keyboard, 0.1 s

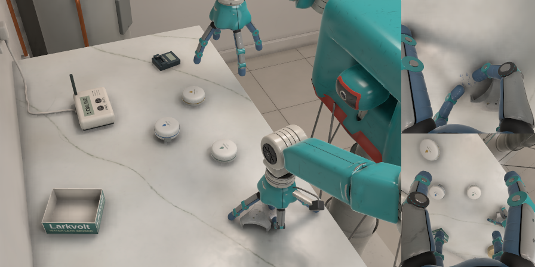R 59 559 831, 0 100 0, 34 0 -94, 126, tips 0 -73 123, 72 0 123, 0 72 123, -72 0 123. L 156 811 580, 1 100 0, 10 0 -99, 22, tips 0 17 111, 93 0 112, 0 -18 111, -92 0 112. Camera 811, 0 70 72, 100 0 0

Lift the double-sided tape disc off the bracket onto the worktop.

L> r3 x15 ring 2 0 1
